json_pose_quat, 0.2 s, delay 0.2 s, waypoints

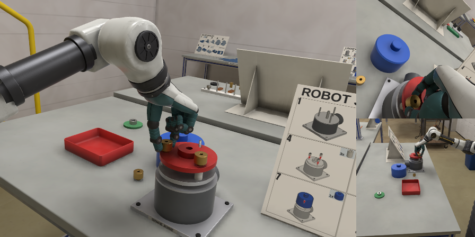R 495 -583 150, 0 0 -100, 99 -11 0, 10, tips 17 29 124, 15 64 126, 7 44 67, -10 40 60, -21 39 54. Base. Camera 79 -900 387, 77 54 -33, 60 -80 8
{"arm": {"position": [0.495, -0.583, 0.150], "rotation": [0.000, -0.744, -0.668, 0.001], "gripper": 0.010, "thumb": [0.017, 0.029, 0.124], "index": [0.015, 0.064, 0.126], "middle": [0.007, 0.044, 0.067], "ring": [-0.010, 0.040, 0.060], "little": [-0.021, 0.039, 0.054]}, "base": [0.000, 0.000, 0.000]}

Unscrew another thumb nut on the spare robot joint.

{"arm": {"position": [0.494, -0.585, 0.149], "rotation": [-0.003, -0.500, -0.866, 0.003], "gripper": 0.000, "thumb": [0.016, 0.038, 0.122], "index": [0.017, 0.053, 0.122], "middle": [0.007, 0.044, 0.064], "ring": [-0.010, 0.041, 0.057], "little": [-0.021, 0.040, 0.052]}, "base": [0.000, 0.000, -0.001]}
